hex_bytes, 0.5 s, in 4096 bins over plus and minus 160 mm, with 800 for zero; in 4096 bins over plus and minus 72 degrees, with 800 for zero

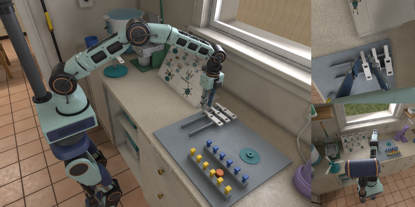R 259 706 861, 0 100 0, 86 0 52, 30. Base. Camera 793, 0 63 78, 100 0 0

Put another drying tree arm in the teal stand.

80B8018708047FA800C84800800800
